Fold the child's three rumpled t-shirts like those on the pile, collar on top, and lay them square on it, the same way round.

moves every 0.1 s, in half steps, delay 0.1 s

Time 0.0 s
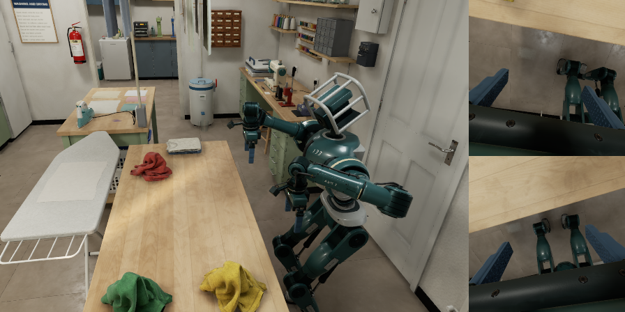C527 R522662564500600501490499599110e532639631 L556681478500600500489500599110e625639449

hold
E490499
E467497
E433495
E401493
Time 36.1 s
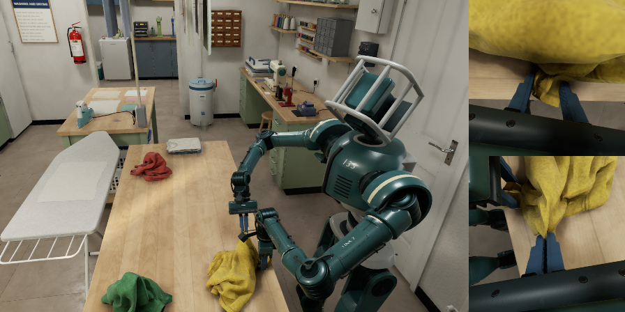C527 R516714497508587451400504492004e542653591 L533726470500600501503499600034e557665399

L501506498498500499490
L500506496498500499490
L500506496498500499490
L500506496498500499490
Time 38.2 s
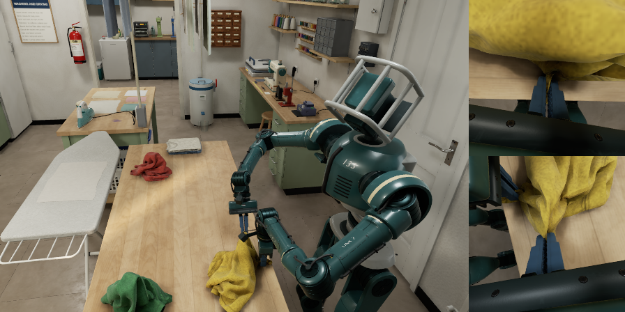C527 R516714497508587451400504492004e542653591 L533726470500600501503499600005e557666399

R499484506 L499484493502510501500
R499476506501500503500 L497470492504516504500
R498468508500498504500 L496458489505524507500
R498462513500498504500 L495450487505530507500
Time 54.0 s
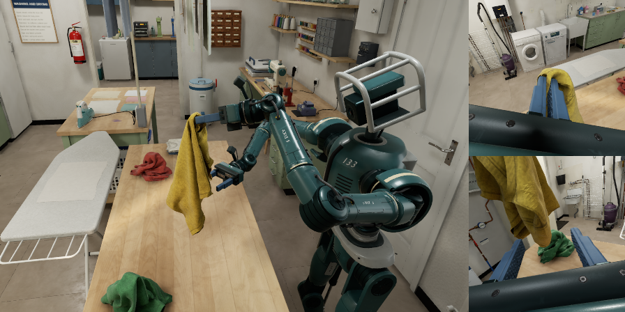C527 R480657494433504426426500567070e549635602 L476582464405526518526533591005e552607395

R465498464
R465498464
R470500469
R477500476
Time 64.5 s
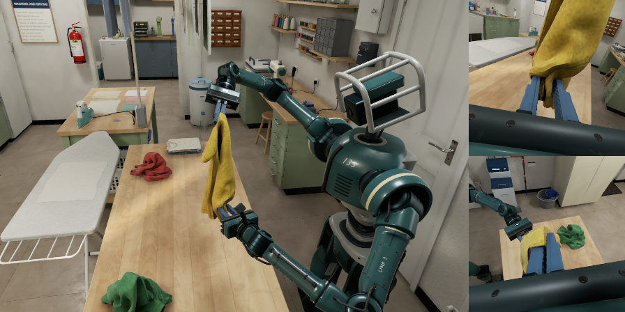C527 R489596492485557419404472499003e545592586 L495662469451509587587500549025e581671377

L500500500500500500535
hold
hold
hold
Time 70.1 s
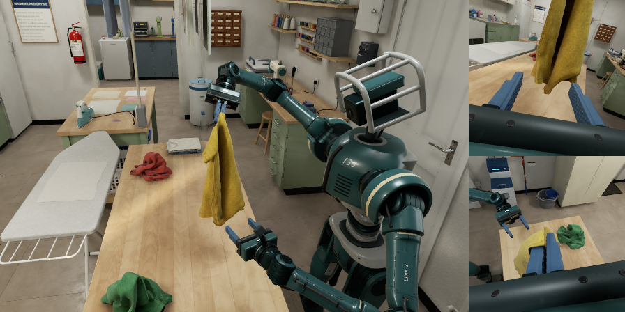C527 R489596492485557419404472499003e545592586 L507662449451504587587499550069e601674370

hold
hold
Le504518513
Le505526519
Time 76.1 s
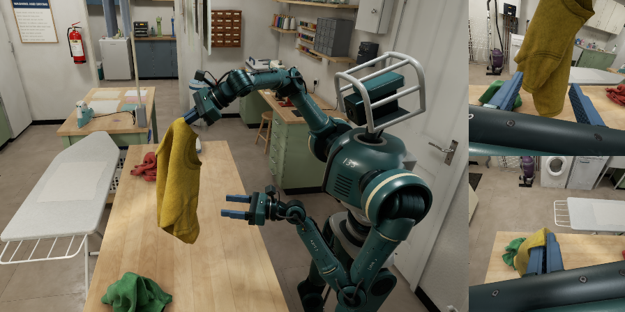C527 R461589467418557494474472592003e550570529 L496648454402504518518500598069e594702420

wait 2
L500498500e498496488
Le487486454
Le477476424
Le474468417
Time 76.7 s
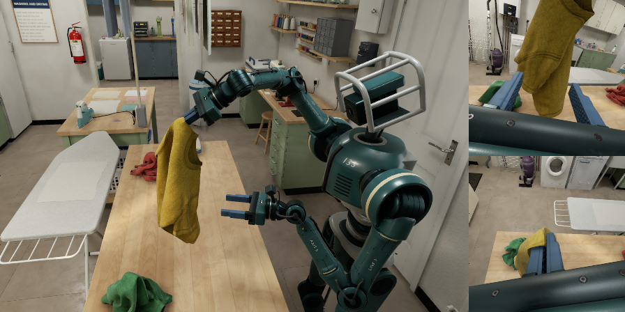C527 R461589467418557494474472592003e550569530 L496648455402504518518500598069e593700416

Le472462419
Le471456423
L500500500500500500500e470450427
L500500500e470446433
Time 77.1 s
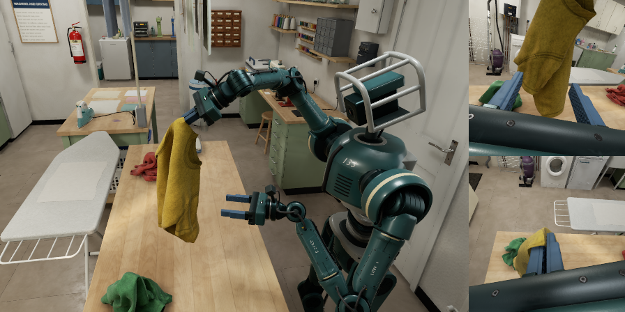C527 R461589467418557494474472592003e550570530 L496648454402504518518500598069e587693399

Le471442437
L500500500500500500475e471442447
L500500502500498500500
L499500504500496500500e488492500
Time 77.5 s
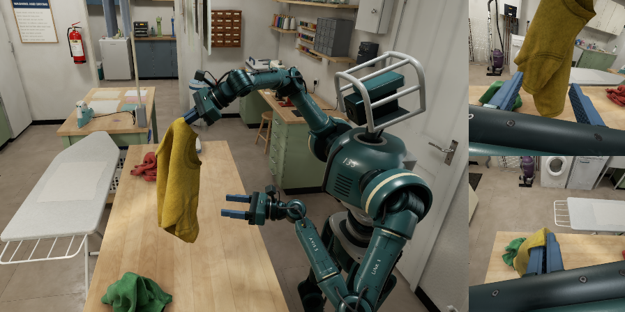C527 R461589467418557494474472592003e550570530 L496648454402503517517500598066e582681386

L497498508500490500500
L494494511500486500500
L491494517500480500500
L491492519500476500500
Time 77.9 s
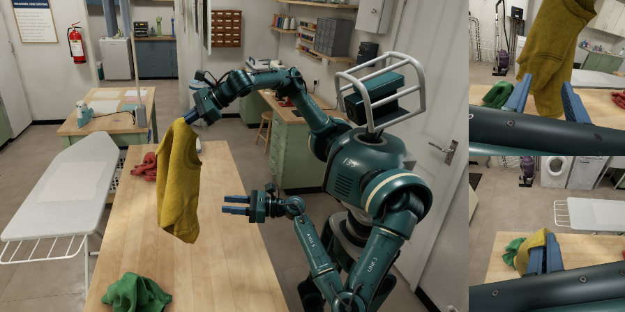C527 R461589467418557494474472592003e550570529 L495647456401503511511500599044e578681390

L491492521500474500500
L491490521500472500500
L489492523500472500500e463498573
L489492523500472500500
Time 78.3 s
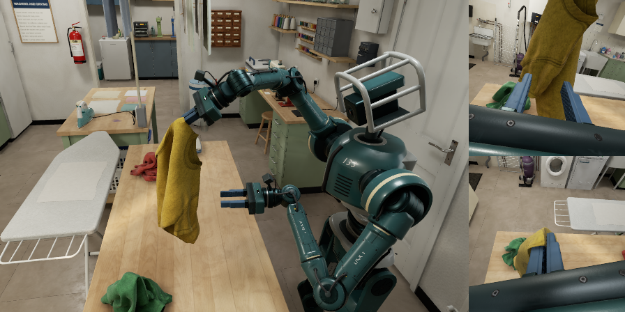C527 R461589467418557494474472592003e550570529 L493646460400503492492500600044e570684405

L491492521500472500500
L493494521500474498500
L491494523500474500500
L489494523500474500500
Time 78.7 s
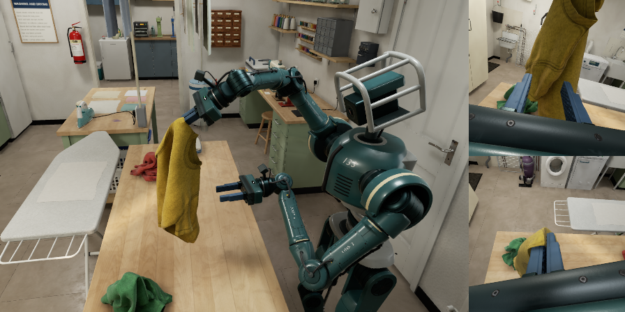C527 R461589467418557494474472592003e550569530 L491644465404504472472500596044e564683420

L487494520500474500500
L487494520500474500500
L487494520500472500500
L485494520500472500500
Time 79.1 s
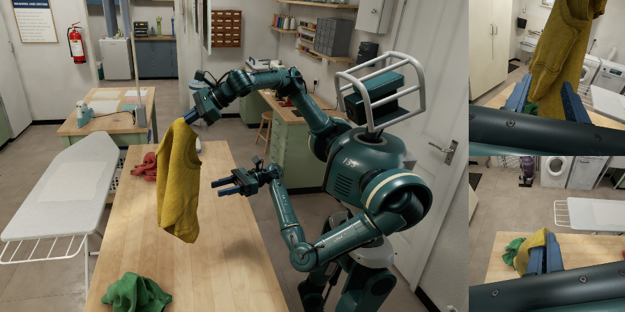C527 R461589467418557494474472592003e550569530 L488643469411504454454500589044e559679434

L485494520500474500500
L485492520500476500500e484460554
L487496518500478500500
L490498515500482500500e487464534
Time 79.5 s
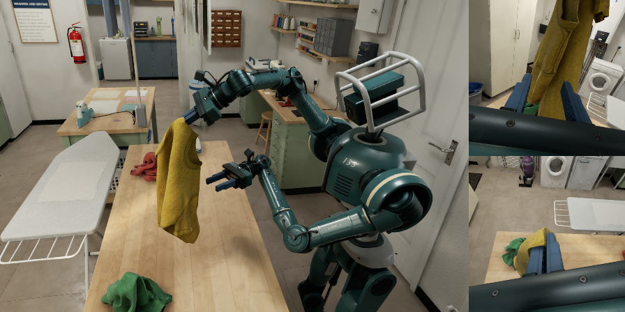C527 R461589467418557494474472592003e550569530 L485641473422503437437500578044e556672446

L492498511502490500500
L495496507502494500500e489478508
hold
hold
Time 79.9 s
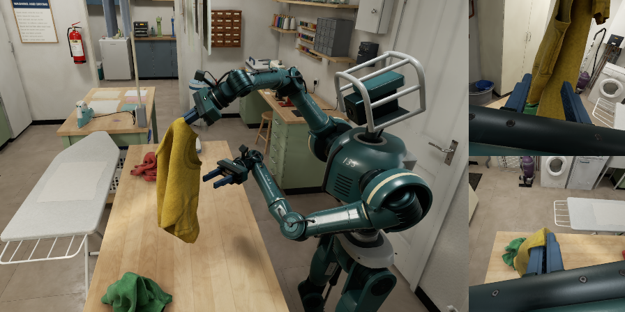C527 R461589467418557494474472592003e550570530 L483641476429504430430499571044e553666452

hold
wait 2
L498500498
L497500493
L494498487
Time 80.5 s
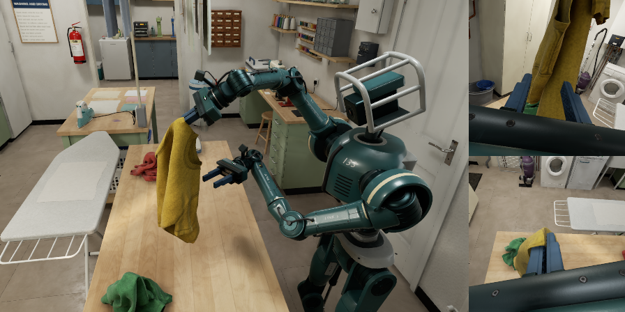C527 R461589467418557494474472592003e550570530 L483641476429504430429499571044e553665452

L491496480498500498500
L486496474
L480496469
L479498466
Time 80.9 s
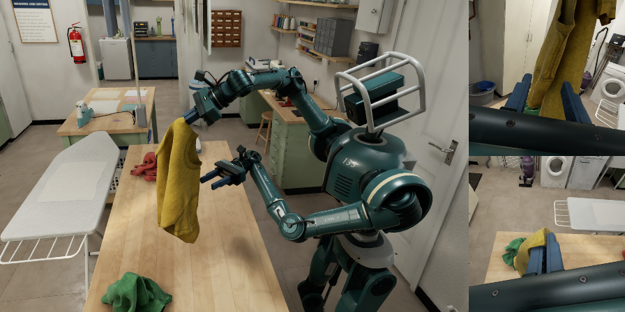C527 R461589467418557494474472592003e550570530 L481640472429504430430500571044e552665449

L476500470500502500500
L474502472
L474502474
L475500478
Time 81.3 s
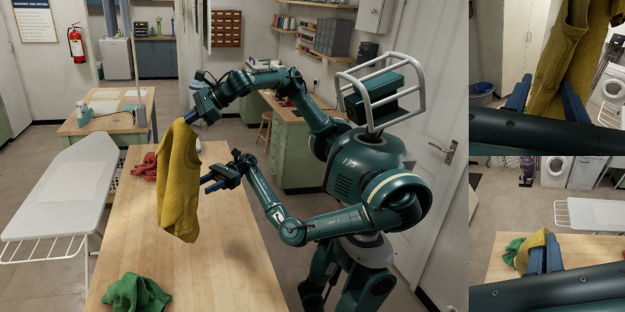C527 R461589467418557494474472592003e550570530 L476640465429504430430500572044e551666444

L480500485
L487500492
L492500497
L496500499
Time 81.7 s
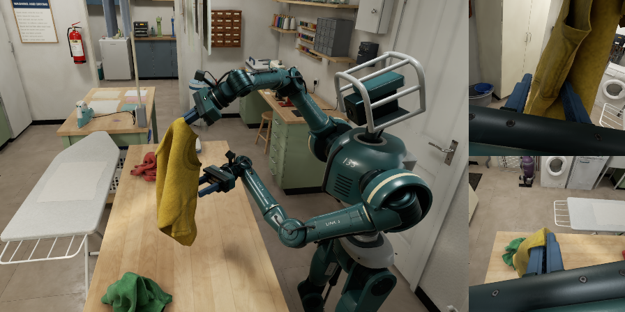C527 R461589467418557494474472592003e550570530 L472640462429504430430500571044e551665442

L498500500
hold
hold
hold
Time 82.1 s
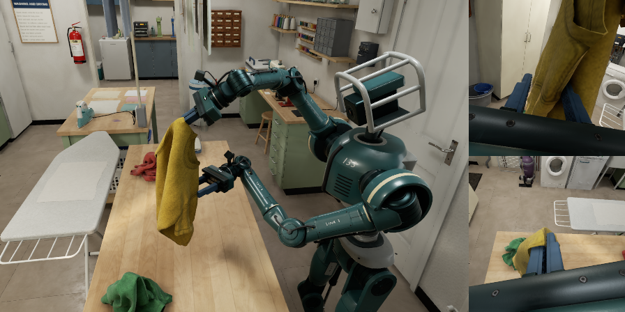C527 R461589467418557494474472592003e550570530 L471640461429504430430500571044e551665442

L502500500500500500460
L500500500500500500460
L500500500500500500460
hold
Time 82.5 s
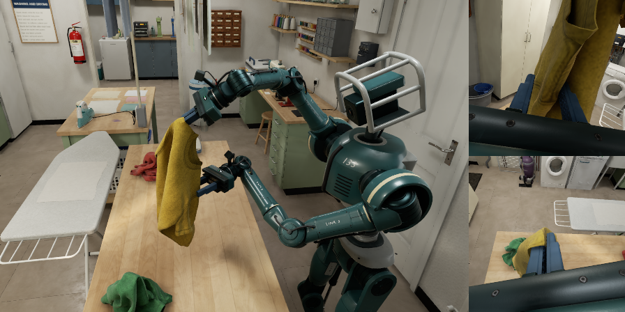C527 R461589467418557494474472592003e550570530 L471640461429504430430500572032e551665442

hold
hold
hold
hold
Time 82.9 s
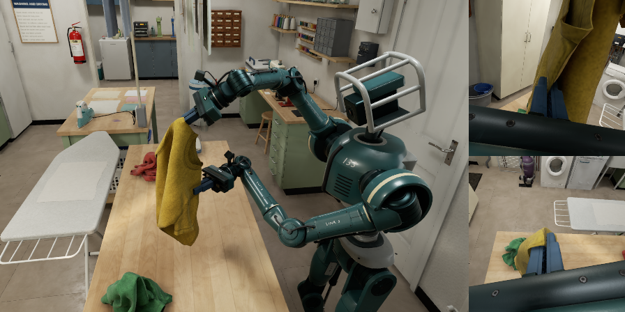C527 R461589467418557494474472592003e550570530 L471640461429504430430500571002e551665442

hold
hold
hold
hold
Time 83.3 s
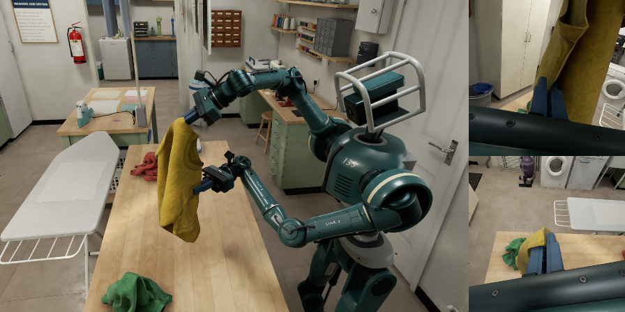C527 R461589467418557494474472592003e550570530 L471640462429504430430500572002e551665442

hold
hold
hold
R500500502500498500500 L500500498500502500500
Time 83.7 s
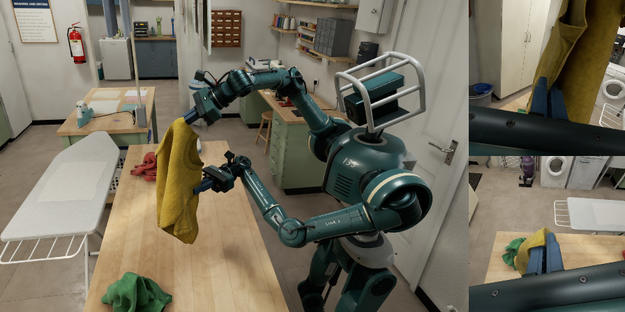C527 R461589467418557494474472592003e550570530 L471640462429504430430500572002e551665442

R502500502500496500500 L501500494500504498500
R503502507500492500500 L501500490501508496500
R505504509500490500500 L504500486501514494500
R506506513500486500500 L506500485499522492500
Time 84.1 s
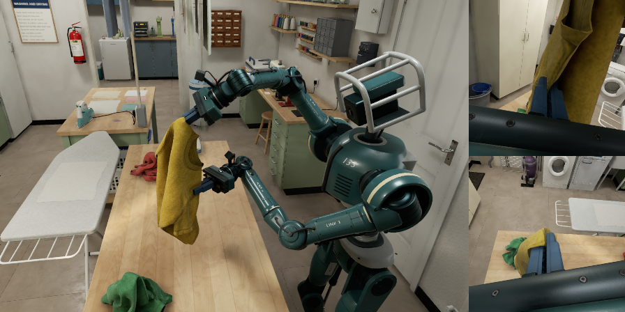C527 R461589468419557492471472591003e550569532 L471640460426505433432501574002e551666440

R506508515500482500500 L507500483499526492500e506518444
R508508517500478500500 L507498481501526492500
R508508515500478500500 L507496481501526490500
R510510516500480500500 L507496481499528490500
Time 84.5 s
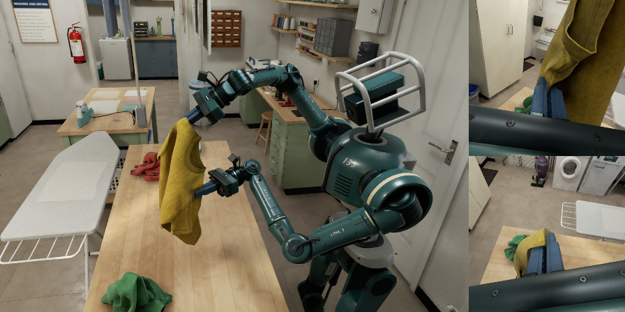C527 R462591471420557481460472587003e549569542 L473640457416510446446504584002e553670430

R510512514500480500500 L509496483499528492500
R510512514500480500500 L509496483501528490500
R510510514500480498500 L511496483501528490500
R510508514500480498500 L511494483501526490500
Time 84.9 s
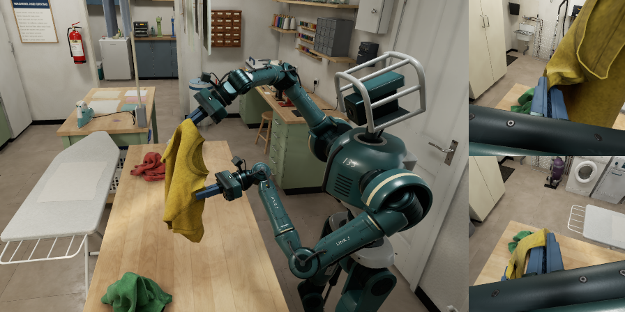C527 R464593474424557470447472580003e548570552 L475639453408517465465507594002e556673419

R512508514498478500500 L510494485499526492500
R514510514498478500500 L510494487499528490500
R512510514500480500500 L512494488499528490500
R514510512502482498500 L514492488498526490500
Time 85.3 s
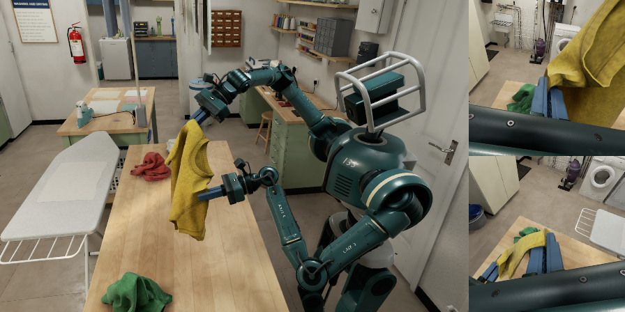C527 R467595477430557458435473571003e547574562 L477638450404524484485509599002e559674410

R516510513502484498500 L514490488493524491500e506486456
R516512515504484499500 L516488488491524491500
R514512514505484497500 L516490486489526490500
R514512514505484497500 L518488487489526490500
